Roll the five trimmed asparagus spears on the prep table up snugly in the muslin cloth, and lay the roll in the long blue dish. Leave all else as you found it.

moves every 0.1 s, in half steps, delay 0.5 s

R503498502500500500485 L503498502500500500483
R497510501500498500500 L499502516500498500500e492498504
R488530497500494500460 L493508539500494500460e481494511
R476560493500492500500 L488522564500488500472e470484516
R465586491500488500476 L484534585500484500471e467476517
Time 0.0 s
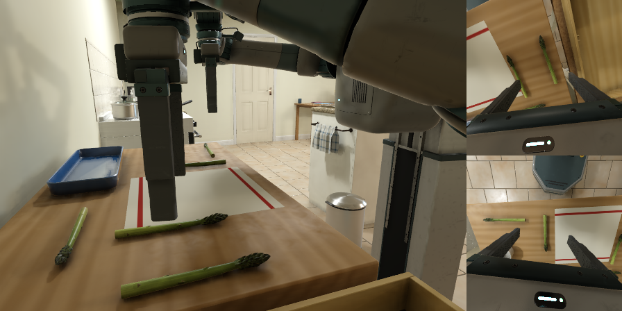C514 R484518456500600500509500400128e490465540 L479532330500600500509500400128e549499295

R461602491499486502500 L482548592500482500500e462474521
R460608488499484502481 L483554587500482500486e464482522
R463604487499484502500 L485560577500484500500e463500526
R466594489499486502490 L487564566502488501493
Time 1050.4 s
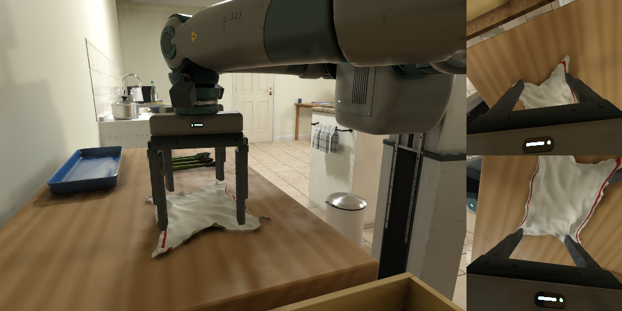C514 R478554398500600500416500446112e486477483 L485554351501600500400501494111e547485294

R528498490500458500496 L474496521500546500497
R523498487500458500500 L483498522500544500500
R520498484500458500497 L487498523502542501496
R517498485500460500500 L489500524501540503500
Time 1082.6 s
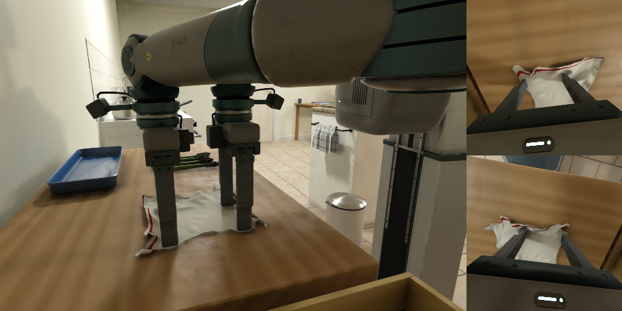C514 R498559368500600500529500404092e497483453 L470559357501600500471500596093e535488303

R496496507500468500503 L503496502500468500500
R494498508500464500495 L502498504499466502500
R493498510500464500500 L504498505499464502500
R493498514500464500500 L505496503500464500500
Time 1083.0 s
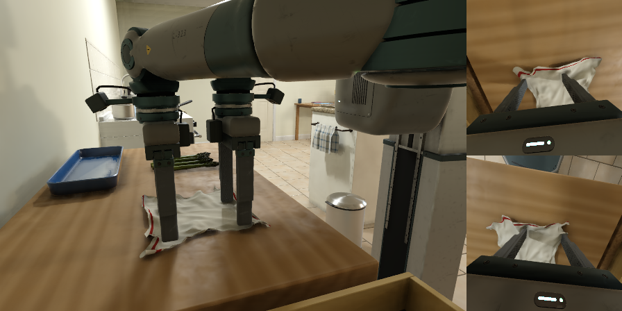C514 R499556368500600499529499404092e497481453 L470556357500600500470500596093e535487303

R491498518500464500500 L507496504500464500500
R488498518500464500500 L507496504500464500500
R486498522500464500500 L508498506500464500500
R483498525500464500503 L508496506500464500500
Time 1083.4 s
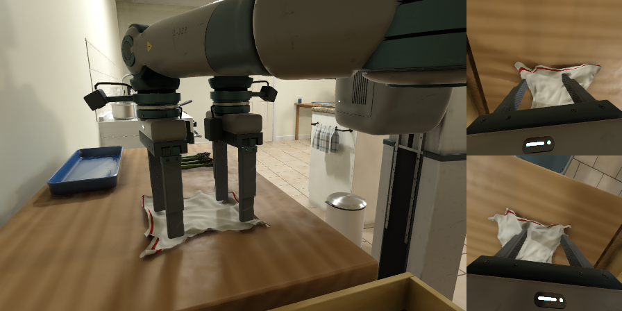C514 R498556369500600499546499411091e497481454 L470556357500600500454500589093e535487303

R481498528500464500500 L510496507500464500500
R480498530500462500494 L511496509500464500500e500498500
R479498532500462500500 L513496509500464500500e500498500
R475498534500464500500 L513496509500464500500e500498500
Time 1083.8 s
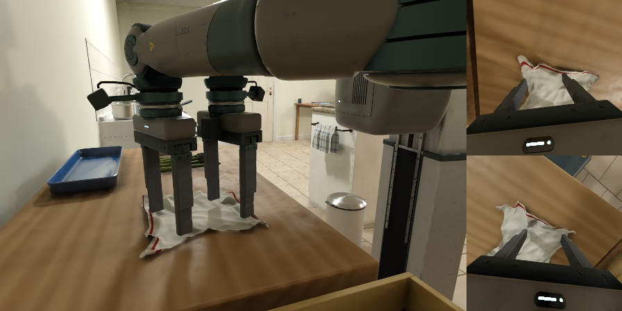C514 R496556371500600500564499423091e496481456 L471555358500600500436500577093e535488303

R474498535500464500500 L513498509500464500500
R474498535499466502500 L512498508500466500500
R479498527499476502500 L508498506500476500500
hold
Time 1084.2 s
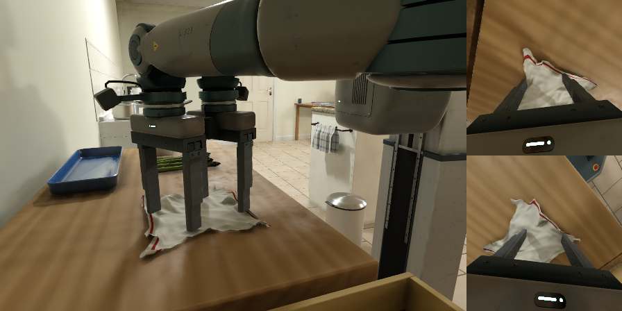C514 R492556375501600500579499439094e494481460 L472555359500600500421500562093e536488302

hold
hold
hold
L503498502
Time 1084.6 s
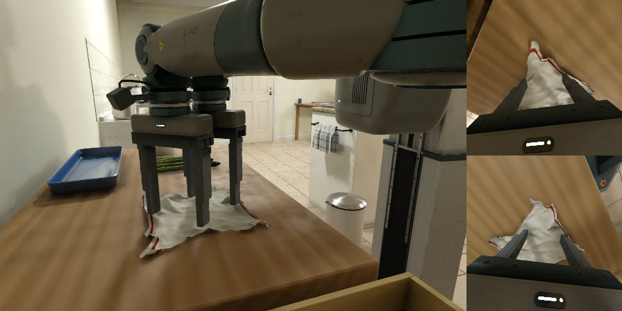C514 R487556381501600499590499456088e491481465 L474555360500600500410500544093e536488302

hold
hold
R503498502
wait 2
R502502504500498500500 L501500503500500500503
R502506504500496500500 L501504506500500500497
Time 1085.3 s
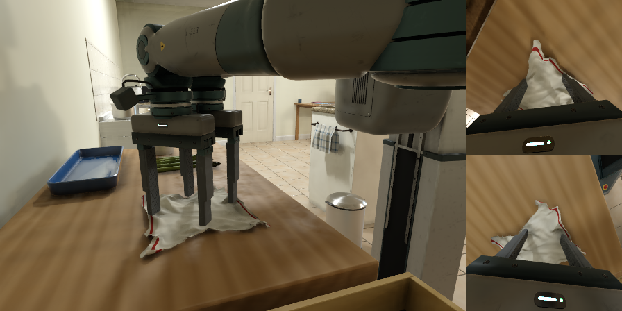C514 R486556382500600499591500459088e491481467 L474555360500600500409500541093e536488302

R501508506500494500500 L501508506
R501510506500494500505 L501510506499500502493
R501510506500494500500 L501510506
R501508503500494500496 L503508507
R501506503
R501502503 L502502504
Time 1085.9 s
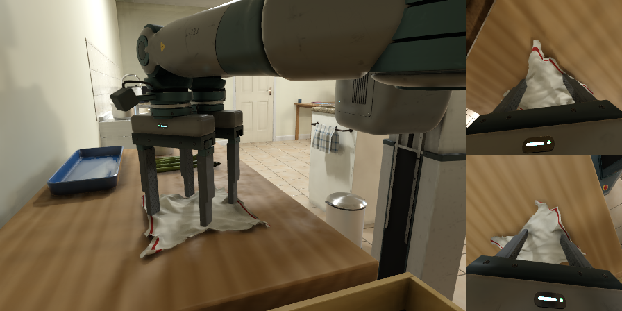C514 R486556382500600500592500460088e490481467 L474556360500600501409500541096e536488302

hold
hold
hold
hold
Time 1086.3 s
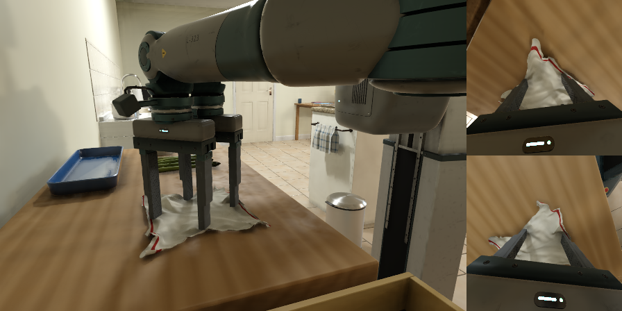C514 R486558382501600500593499463093e490482467 L474558360499600500409499541089e536489302

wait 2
R503500502
R503502502 L501502503
R503506502 L501506503
R501508503 L502510501
R502510501 L502510501
L502512501
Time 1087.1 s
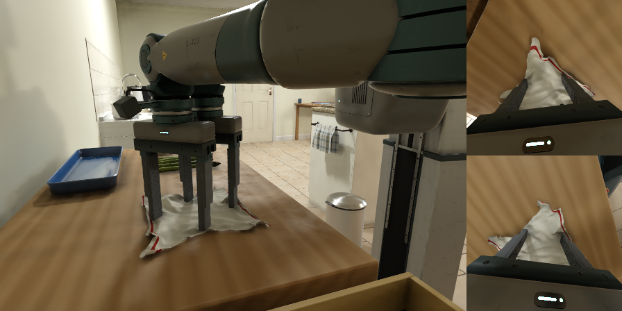C514 R486559382500600500593499464089e490483467 L474558361499600500409499541089e536489302

L502510501
R501508503 L502508501500500500500
hold
hold
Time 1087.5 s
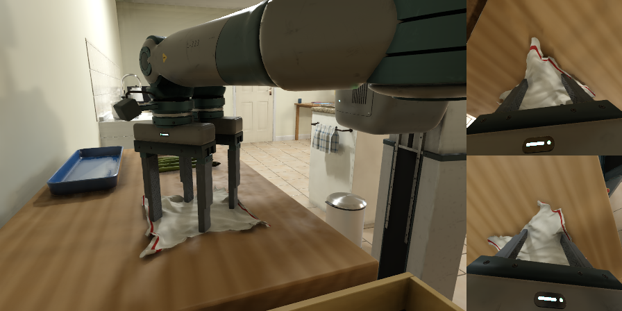C514 R486559382500600500593500464089e490483467 L474559361499600500409499541089e536490302

hold
R502506501
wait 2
R502506504500500500505 L502506501500500500505
R502506504500502500500 L503506499500502500500
L503506499500502500497
R501508506500504500497 L503506499500504500500
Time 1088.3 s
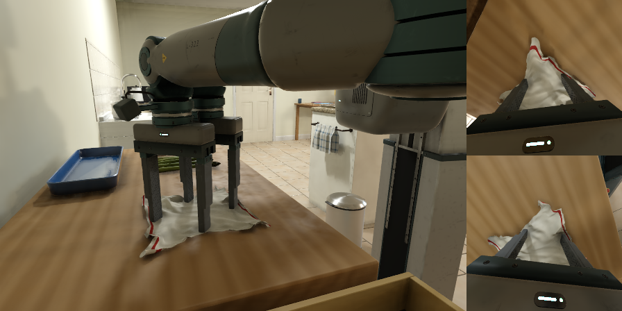C514 R486559382500600500593500464089e491483467 L474559361500600500409500541089e535490303

R503506507500504500500 L501508498500504500504
R502506508500506500503 L502506497
hold
R501508506
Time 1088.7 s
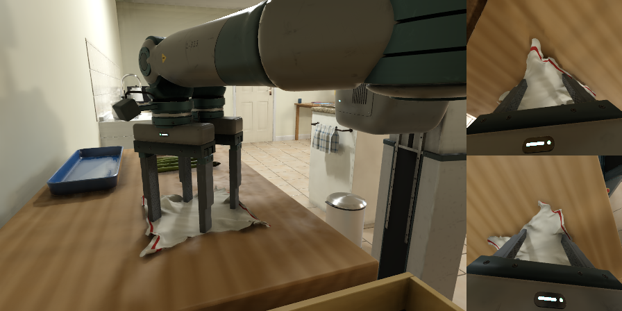C514 R486559382500600500593500464094e491483467 L474559361500600500409500542093e535490303

L501508498
hold
hold
hold
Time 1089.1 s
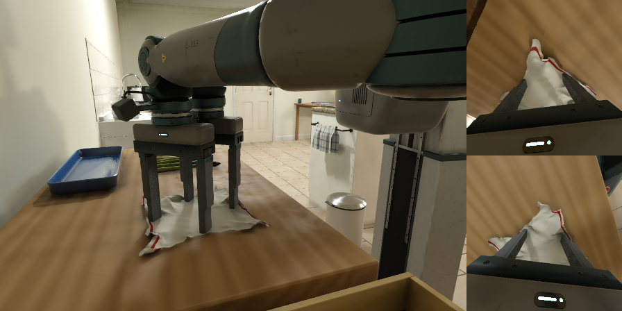C514 R486559383500600500592500461094e490483468 L474559361500600500410500543095e536490302

R502508504500502500504 L501508498500502500505
R501508506 L502506497
R501508506501504498500 L503508495498504499500
R502508508501504498500 L503508495498504499497
R502508508501504498500 L502508494498504499500
R502508508500504500500 L502506494
R502506508500504500504 L502508494498502499514
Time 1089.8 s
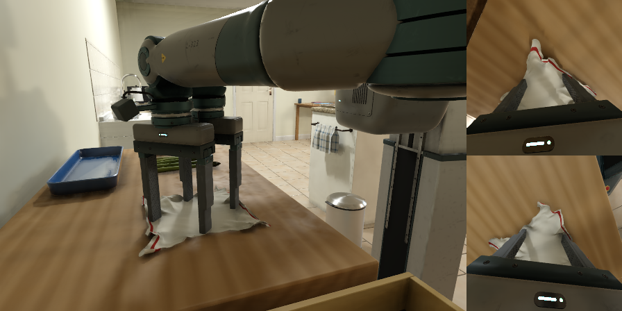C514 R486559383500600499592500461098e490483468 L474559360500600500410500544100e536490302

hold
R501508506
R502508504501500498497 L503508499499500497490
L503508499499500497490
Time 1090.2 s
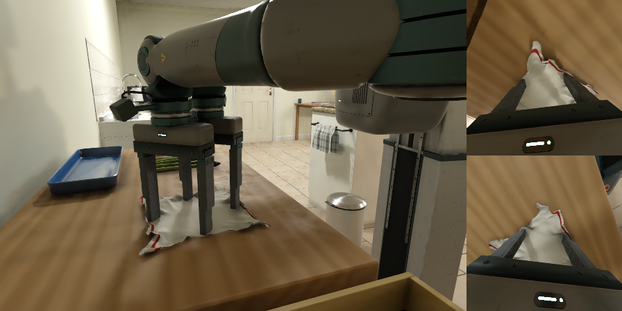C514 R486559383500600500591500459098e490483468 L474559360500600500411500546100e536490302

L503508499498500499496
L503508499498500499500
hold
hold
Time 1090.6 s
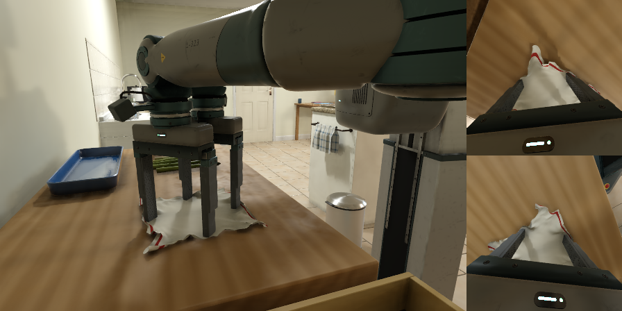C514 R486559384500600499590500457102e490483469 L474559359500600500411500546114e536490302

hold
hold
hold
hold
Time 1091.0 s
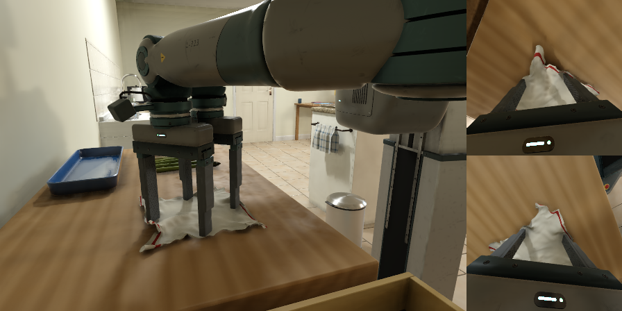C514 R486559384500600500591500458099e490483469 L474559359500600500412500547101e536490302

R502508504500500500505 L503508499498500499505
R502508504500502500500
R501508506 L504506498498502499500
R503508507500504500497 L502506497501502498497
R503506507500504500500 L503508495
R503508507500504500503 L503508495500502500504
R502508508500504500500
L502506497498502499500
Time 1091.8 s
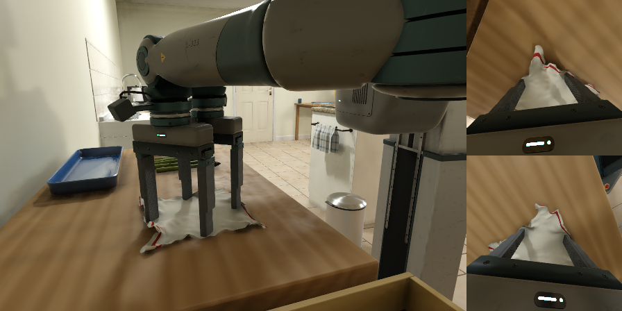C514 R486559384500600500590500457104e490483469 L474559359500600500412500547105e536490302

hold
hold
hold
hold
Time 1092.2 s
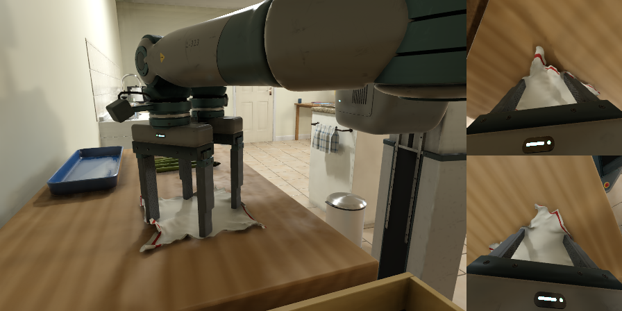C514 R486559384500600499590500455104e490483469 L474559359500600500412500548102e537490302

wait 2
L501508498
hold
R502508504501502498503 L501508498498500499505
R501508506 L502506497
R503508507501502498504 L502508497500500500504
R502508508500502500500 L501508496
R502508508 L501506496500502500506
R503508509500502500500
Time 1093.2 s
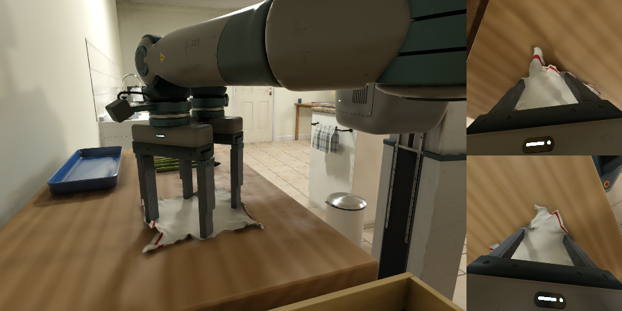C514 R486559385500600499589500455104e490483470 L474559358500600500413500549106e537490302

L501508496
R503508507501502498500
R503508507501502498505
hold
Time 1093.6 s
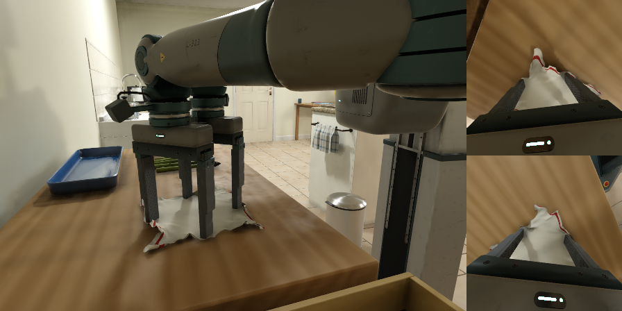C514 R486559385500600499589500454109e490483470 L474559358500600500413500549107e537490301

hold
R502508504500500500497
hold
hold
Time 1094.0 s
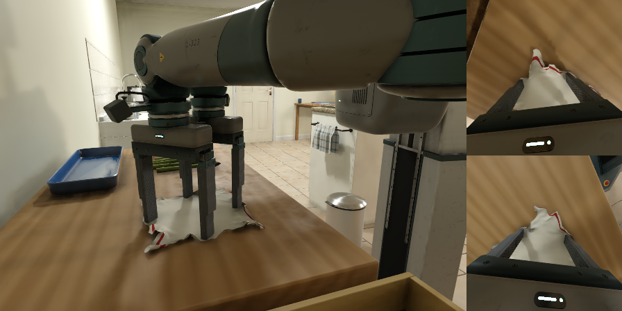C514 R486559385500600499588500453109e489483471 L474559358500600500413500550112e537490301

hold
hold
L501506498499500502505
R502508504501500498505
